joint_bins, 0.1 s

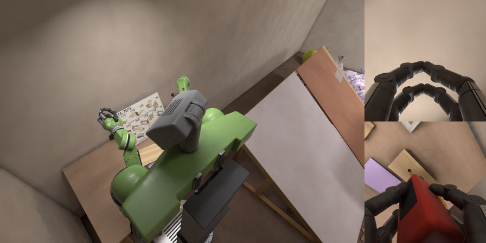R joints 31 17 54 53 51 -144 66, 541 -503 237, 14 -20 -97, 72 -65 24, 26, tips 21 -29 146, 18 13 144, -18 6 140, -18 -23 149. L joints -23 -24 65 104 -5 -67 -86, 583 72 494, 100 -7 1, 6 89 46, 0, tips 19 2 145, 18 -6 147, -18 -5 145, -18 3 145. Torso joints 734. Base. Camera -171 251 1158, 47 -49 -74, -70 -71 3

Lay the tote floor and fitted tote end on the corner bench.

128 127 128 129 127 129 127 22 128 128 128 128 128 128 128 128 128 128 128 128 128 128 128 128 128 128 128 0 128 128 128 128 128 128 128 128 128 128 128 128 128 128 128 128
